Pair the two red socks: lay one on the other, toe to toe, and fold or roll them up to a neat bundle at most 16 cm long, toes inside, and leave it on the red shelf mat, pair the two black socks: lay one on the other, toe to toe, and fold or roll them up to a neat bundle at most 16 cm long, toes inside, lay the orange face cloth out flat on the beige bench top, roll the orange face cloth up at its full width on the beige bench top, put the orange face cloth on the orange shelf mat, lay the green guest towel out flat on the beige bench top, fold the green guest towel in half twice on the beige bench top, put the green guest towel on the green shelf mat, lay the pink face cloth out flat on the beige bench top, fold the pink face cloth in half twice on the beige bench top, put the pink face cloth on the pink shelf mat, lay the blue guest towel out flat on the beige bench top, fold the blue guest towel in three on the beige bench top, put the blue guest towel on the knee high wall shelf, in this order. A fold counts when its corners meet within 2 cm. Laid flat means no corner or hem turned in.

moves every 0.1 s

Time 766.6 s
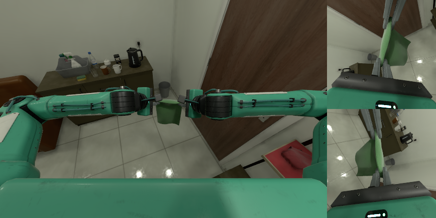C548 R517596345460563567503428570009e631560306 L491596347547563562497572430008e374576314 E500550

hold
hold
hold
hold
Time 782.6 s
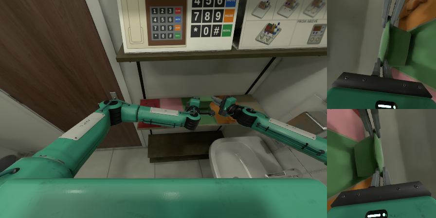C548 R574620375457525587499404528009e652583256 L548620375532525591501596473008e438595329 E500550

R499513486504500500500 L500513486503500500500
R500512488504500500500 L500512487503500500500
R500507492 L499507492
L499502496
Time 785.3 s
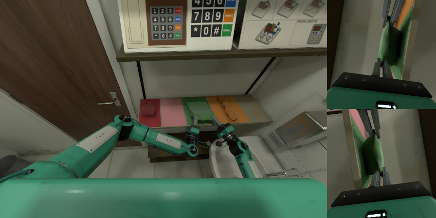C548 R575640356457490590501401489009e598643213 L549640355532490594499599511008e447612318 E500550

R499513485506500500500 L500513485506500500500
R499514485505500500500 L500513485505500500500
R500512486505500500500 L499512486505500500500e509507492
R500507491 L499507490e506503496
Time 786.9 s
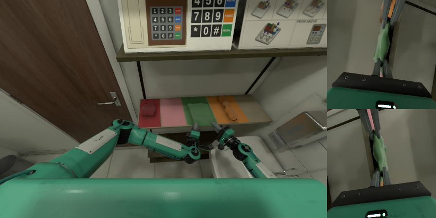C548 R575649350457516589499401517009e624625212 L550649349532516593500598482008e445616316 E500550

R498501500485500499500 L499501500485500498500e493498502
R498500500485499499500e561424560 L498500499484500498500
R499500499484499498500e548426561 L498501500484500499500
R502501499483500498500e530439550 L498501500484500499500
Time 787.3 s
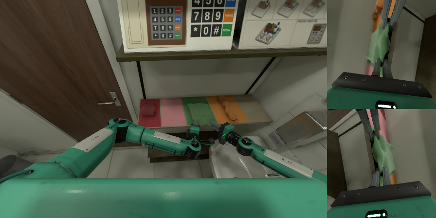C548 R575649350457536583498408539008e649596235 L549650349532537587502592460008e441615317 E500550

R501502498484500498500e516455537 L499500499485500499500
R501501497490500499500e508474522 L499499499490500499500
Re503490509
hold
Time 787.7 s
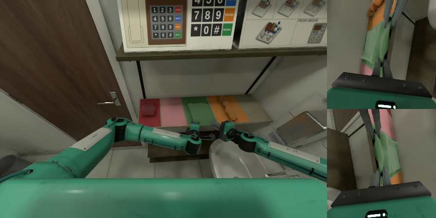C548 R575650349458546578498413549008e654583244 L550650349533546582503587450008e440614318 E500550

hold
R499499499499500500500
hold
L498500500
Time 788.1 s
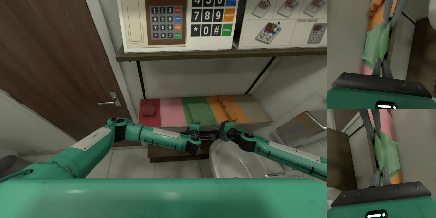C548 R575650349458546578497413550008e654583245 L550650349533546582503587450008e440614318 E500550

L498501500
R499499499
hold
hold
R499497501502500500500 L498497502501500501500
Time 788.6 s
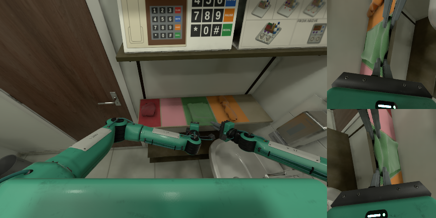C548 R575650350458546578498413550008e654583245 L549651349533546582503587450008e440614318 E500550

R499496504503500500500 L498496504503500501500
R499497506502500500500 L499496506
R498497507 L499498507
R498498508 L498499508
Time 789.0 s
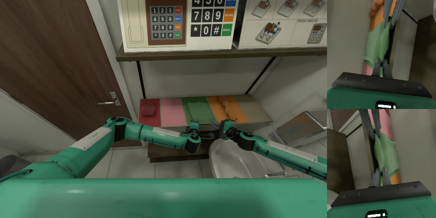C548 R575649352458544579498412547008e653585246 L549650352533544584502588453008e440613318 E500550

R498499507 L498499507
R498499507 L498499507
R498499507 L498499507
R498499508 L498499508
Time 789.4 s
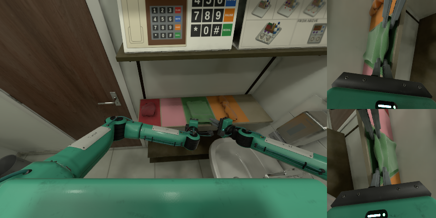C548 R575649356458544579498412547008e653586248 L549650355532544584502588453008e439613319 E500550

R499499507 L499499507
R499499504 L499499504
hold
hold
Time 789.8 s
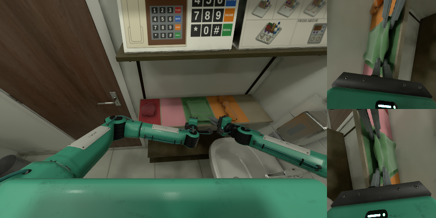C548 R575649358458544579498412547008e652586250 L549650358532544584502588453008e439612319 E500550

hold
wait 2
R499500499
hold
L500498498
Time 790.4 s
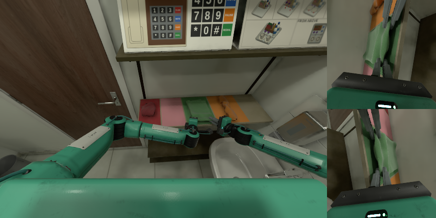C548 R575649358458544579498412547008e652587250 L549650358532544584502588453008e439612319 E500550

hold
L499499499
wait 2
R499497500501500500515 L499497500501500500514
R499495501501500500520 L499495501501500500521
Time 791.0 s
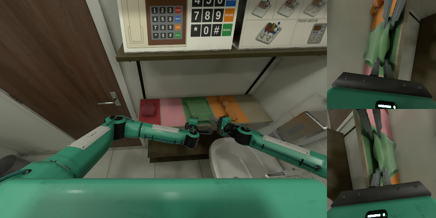C548 R575649358458544579498412547008e652587250 L549649358532544584502588453012e439612319 E500550

R499494501 L499494501
R500495501 L499496500
R500496497 L499496496
R499497491 L499497491e502498500
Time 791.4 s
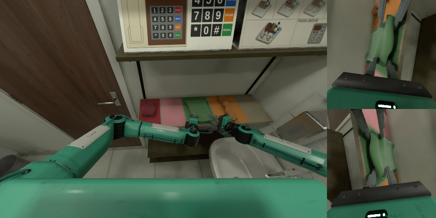C548 R575647359457543580498412547028e653585250 L549647358532543584502588453029e439611319 E500550

R500498487 L500497488
R500498488500500499503 L500497488500500499503
R500499488 L500499488
R500499489500500500500 L499499489
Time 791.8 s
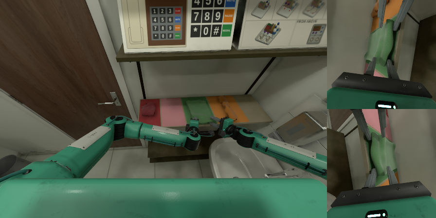C548 R575647355458544580497412547031e654584247 L549647354533543584503588453032e439612319 E500550

R500499489 L499499489
R499497490 L500497490
R499490493497500500500 L500490493497500500500
R499482497493500499500 L499483496493500500500
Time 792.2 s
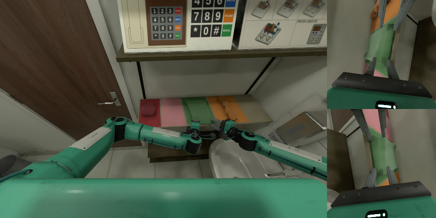C548 R575646351458545579497413548031e655581245 L549646350533545583503588452032e440613319 E500550

R499478499492500499500 L498479498492500500500e500489508
R499480498492500500500 L499480499493500499500
R499488497 L500487499495500499500
R500495498
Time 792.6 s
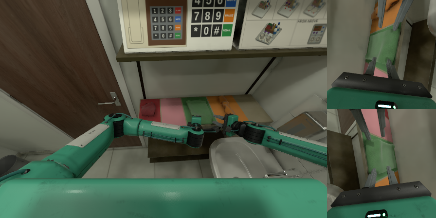C548 R575638350458553574497418557031e657570248 L550639349533553578503582443032e439609321 E500550

hold
R499499499
R499499501499500499500 L498498501
R501496509495501498500 L495496508496499501500
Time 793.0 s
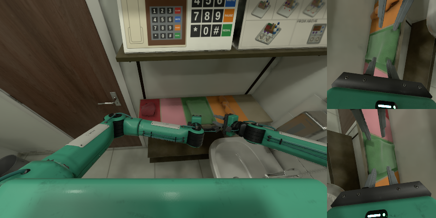C548 R575638351458554573497418558031e657570249 L549638350533553578503582443032e439609321 E500550

R502494518491502497500 L492494517491498502500
R503493524489502496500 L490492523488497502500
R504492527486503496500 L490491526486497502500
R504490529485503496500 L489490527484497502500
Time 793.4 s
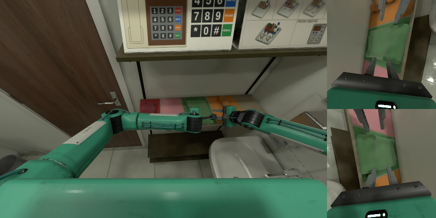C548 R578636361464567565495429570031e655570258 L546636359528567569503571430032e438605324 E500550

R504489530484503496500 L488490528484497502500
R505489530484503495500 L488490528484497502500e501482510
R505489530485503495500 L488489528485497502500
R503490525487503496500 L490490523487498502500
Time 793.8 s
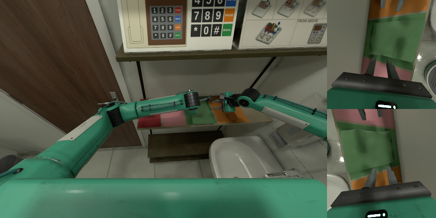C548 R580631374471582549494448585031e650572273 L542631372523582552505553415032e438598327 E500550

R501494513 L494494512493499501500
hold
R500498497500500500500
R499498497
